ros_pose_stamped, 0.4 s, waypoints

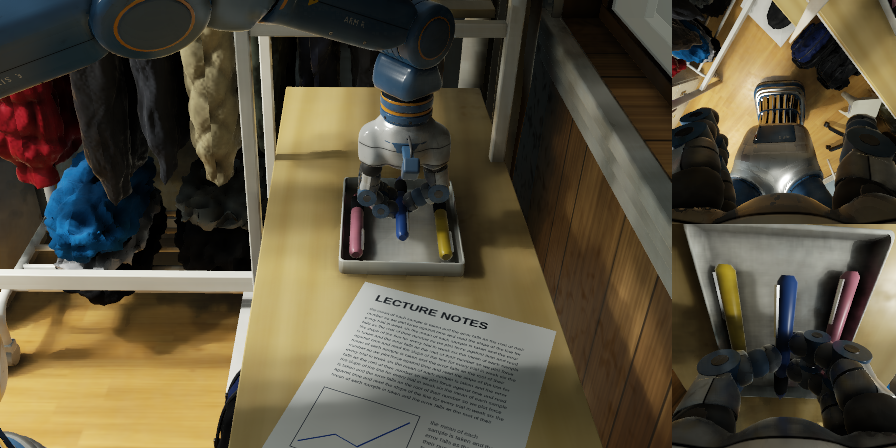R 590 -388 43, 0 0 -100, -68 73 0, 4, tips 0 -14 107, 15 13 110, -15 13 110. L 444 -55 269, 0 0 -100, 0 -100 0, 115, tips 0 72 116, 15 -71 117, -15 -71 117. Camera -24 -902 547, 58 59 -56, 72 -70 0
right_pose: {position: {x: 0.5895, y: -0.3885, z: 0.0430}, orientation: {x: -0.367, y: 0.930, z: 0.001, w: 0.002}}
right_gripper: {position: 0.0045}
right_thumb: {thumb_x: 0.0000, thumb_y: -0.0138, thumb_z: 0.1069}
right_index: {index_x: 0.0153, index_y: 0.0132, index_z: 0.1096}
right_middle: {middle_x: -0.0153, middle_y: 0.0132, middle_z: 0.1096}
left_pose: {position: {x: 0.4445, y: -0.0551, z: 0.2694}, orientation: {x: 1.000, y: 0.000, z: 0.000, w: 0.000}}
left_gripper: {position: 0.1146}
left_thumb: {thumb_x: 0.0000, thumb_y: 0.0720, thumb_z: 0.1156}
left_index: {index_x: 0.0152, index_y: -0.0707, index_z: 0.1173}
left_middle: {middle_x: -0.0152, middle_y: -0.0707, middle_z: 0.1173}

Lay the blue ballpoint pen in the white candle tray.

right_pose: {position: {x: 0.5892, y: -0.3884, z: 0.0222}, orientation: {x: -0.367, y: 0.930, z: 0.001, w: 0.003}}
right_gripper: {position: 0.0000}
right_thumb: {thumb_x: 0.0000, thumb_y: -0.0121, thumb_z: 0.1058}
right_index: {index_x: 0.0153, index_y: 0.0099, index_z: 0.1076}
right_middle: {middle_x: -0.0153, middle_y: 0.0098, middle_z: 0.1076}
left_pose: {position: {x: 0.4442, y: -0.0551, z: 0.2698}, orientation: {x: 1.000, y: 0.000, z: 0.000, w: 0.000}}
